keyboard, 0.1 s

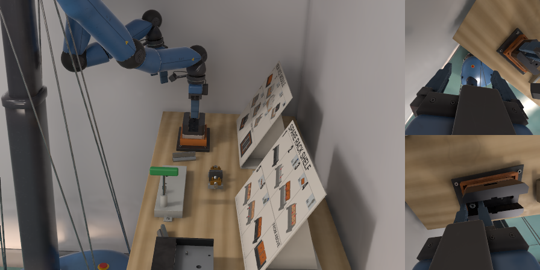R -2 749 1904, 0 100 1, -2 1 -100, 27. L -147 649 2034, 11 99 6, 45 0 -90, 94. Base. Camera 1700, 1 40 92, 100 -4 0

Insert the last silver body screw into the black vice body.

R> a1 r11 s8 z9
